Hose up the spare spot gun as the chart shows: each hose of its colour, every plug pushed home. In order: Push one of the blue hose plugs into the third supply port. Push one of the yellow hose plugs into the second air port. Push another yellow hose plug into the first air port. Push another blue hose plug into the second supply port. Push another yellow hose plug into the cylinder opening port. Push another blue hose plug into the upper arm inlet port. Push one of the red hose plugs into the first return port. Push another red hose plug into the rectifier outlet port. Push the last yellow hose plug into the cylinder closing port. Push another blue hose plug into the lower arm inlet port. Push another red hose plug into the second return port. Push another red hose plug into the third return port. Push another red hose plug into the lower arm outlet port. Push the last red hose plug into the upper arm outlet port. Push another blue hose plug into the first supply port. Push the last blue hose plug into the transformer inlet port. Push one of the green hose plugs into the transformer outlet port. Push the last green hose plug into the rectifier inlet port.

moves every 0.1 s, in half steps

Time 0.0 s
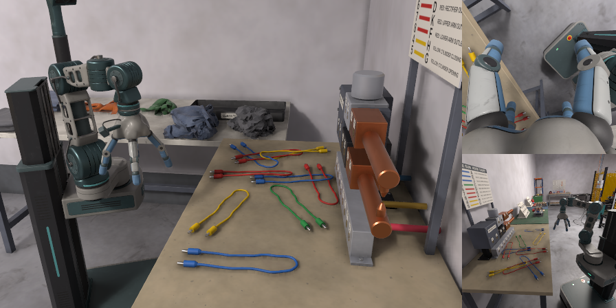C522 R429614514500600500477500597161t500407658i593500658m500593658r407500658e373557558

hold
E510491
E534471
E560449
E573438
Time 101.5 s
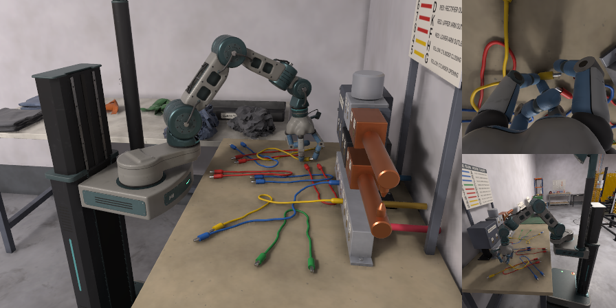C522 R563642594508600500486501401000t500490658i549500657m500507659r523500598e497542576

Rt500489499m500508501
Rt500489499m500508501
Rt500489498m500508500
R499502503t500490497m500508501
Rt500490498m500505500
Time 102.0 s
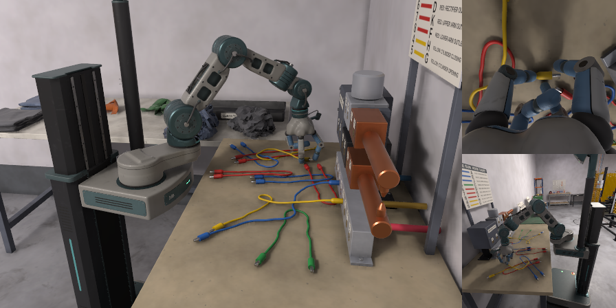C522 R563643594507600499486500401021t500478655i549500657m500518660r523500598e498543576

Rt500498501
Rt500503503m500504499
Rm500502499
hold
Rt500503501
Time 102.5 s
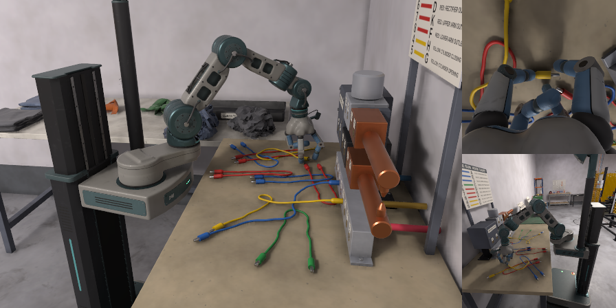C522 R562643595507600499487500401025t500478657i549500657m500522659r523500598e497543576

Rt500503501
Rt500504501
hold
Rt500501500
Rt500498499
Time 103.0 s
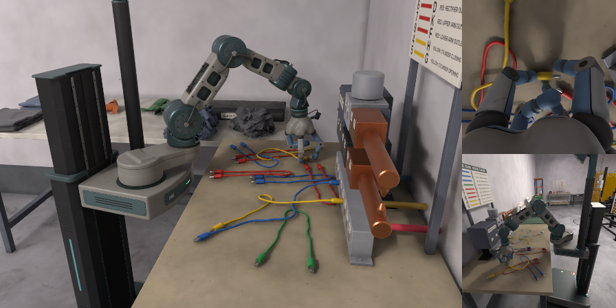C522 R562643595507600500487501401022t500481658i549500657m500522659r523500598e497543576

Rt500495499
Rt500493498
Rt500493499
Rt500498501
Rt500501502m500500499
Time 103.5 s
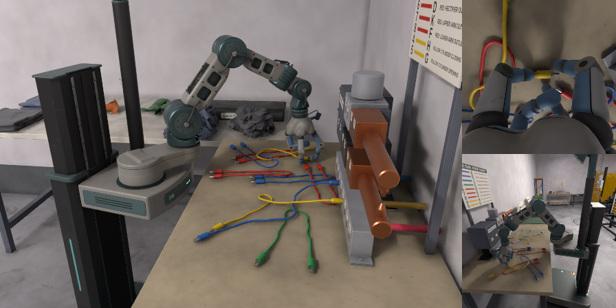C522 R563643594507600499486500401027t500476655i549500657m500522659r523500598e498543576

hold
Rt500503502
Rt500503502
Rt500503502
hold
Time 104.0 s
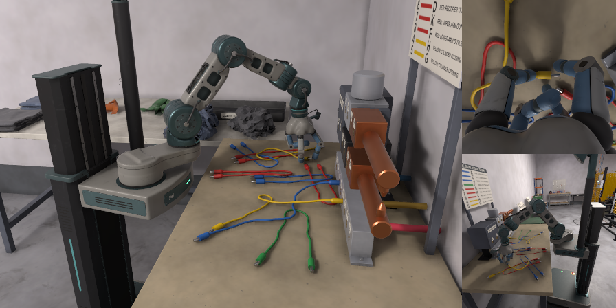C522 R562643595508600500487501401023t500480658i549500657m500522658r523500598e497543576

Rt500500501
Rt500498499
R500502496t500496497
R501496497t500493496
R500486500499512503500t500494496
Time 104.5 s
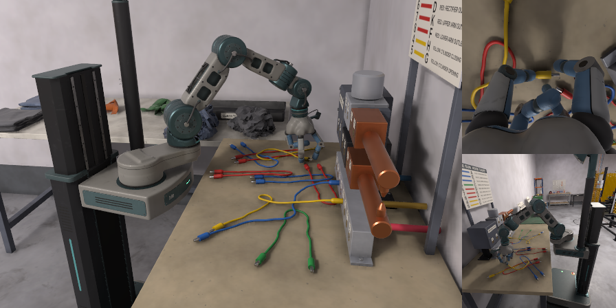C522 R562643594507600500487501401025t500478657i549500657m500522658r523500598e497542576

R501478506500526504500t500499500
R503478512502546508500t500503502
R505484515503566512500t500504503
R507490515505576511500
R504492514507576510500
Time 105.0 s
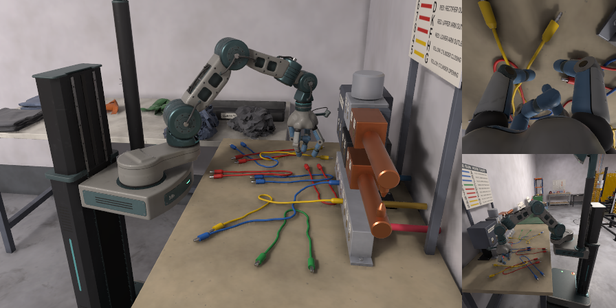C522 R563638597499600500443500418025t500477657i549500657m500522658r523500598e500545577

R503494512506562508500
R502498508505542506500
R501498506504524503500
hold
hold
